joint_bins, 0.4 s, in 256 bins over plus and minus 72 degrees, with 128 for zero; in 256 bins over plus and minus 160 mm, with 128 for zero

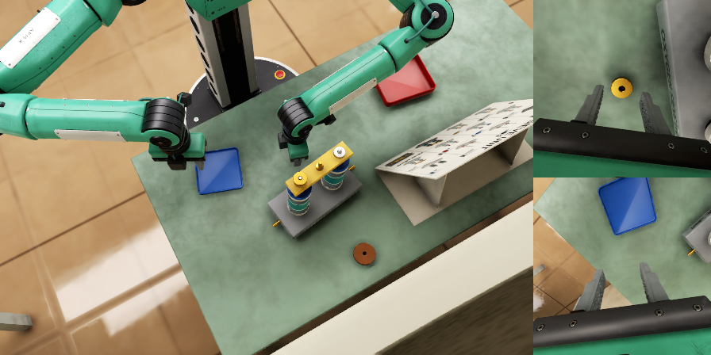R joints 75 74 -76 129 -94 92 87, 429 -337 240, -1 0 -100, 52 85 0, 47. L joints 69 10 -101 96 -112 79 -21, 460 -63 40, 0 0 -100, 93 -36 0, 50. Torso joints 652. Base. Camera 875 -342 1155, -33 15 -93, 51 86 -5

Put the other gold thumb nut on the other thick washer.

128 128 128 128 128 128 128 110 126 128 127 126 126 126 127 116 128 128 128 128
